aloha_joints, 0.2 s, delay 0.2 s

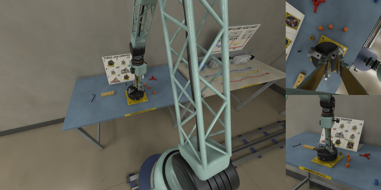R joints -5 32 118 0 30 -105, 685 61 148, 0 0 -100, -94 -34 0, 19. Torso joints 167. Camera 56 190 745, 65 -17 -74, -26 -97 0
[-0.093, 0.560, 2.061, 0.001, 0.518, -1.831, 0.11, 0.167]

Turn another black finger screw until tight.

[-0.093, 0.561, 2.057, 0.001, 0.520, -1.713, 0.00, 0.167]
